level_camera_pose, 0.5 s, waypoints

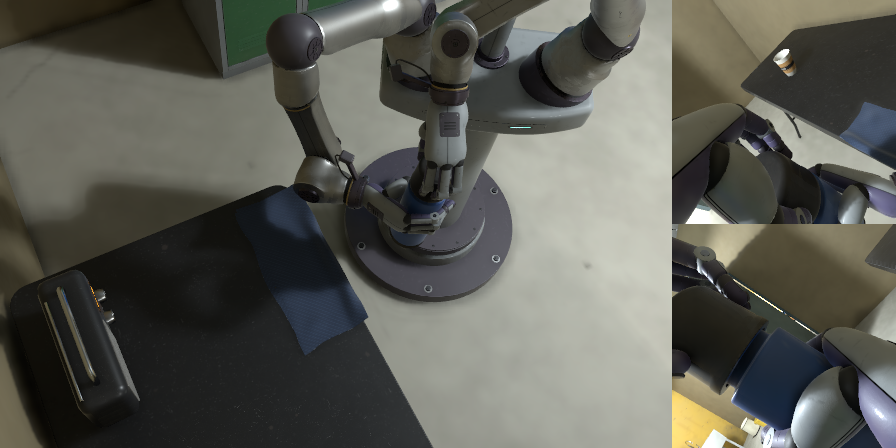R 286 1227 690, 94 -9 32, 32 0 -95, 33, tips 17 23 135, 25 79 136, 6 67 136, -14 72 132. L 237 1127 677, -3 100 0, -9 0 100, 58, tips 18 -16 137, 26 -87 138, 6 -96 138, -16 -93 134. Camera 2137, 6 89 45, 100 -7 0
R572807423594491532532500405033t500500500i500500500m500500500r500500500 L559782419497600500491500600058t500500500i500500500m500500500r500500500

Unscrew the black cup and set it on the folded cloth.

R571807423595491531531499405018t501530493i501485498m500495498r500495499 L561781417499600498418500558043t500467492i499519497m500511498r500504499
